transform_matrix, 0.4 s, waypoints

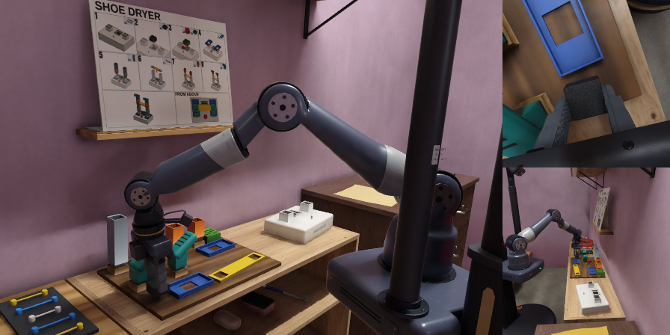R 299 530 774, 4 -14 -99, -96 -29 0, 39. Base. Camera -557 690 1227, 89 -40 -20, -40 -92 5
matrix: 0.283 -0.958 0.044 0.299 -0.948 -0.287 -0.135 0.530 0.142 -0.003 -0.990 0.774; gripper: 0.039
base: 0.000 0.000 0.000

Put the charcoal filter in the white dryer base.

matrix: 0.335 -0.941 0.051 0.360 -0.932 -0.338 -0.128 0.400 0.138 -0.005 -0.990 0.816; gripper: 0.029
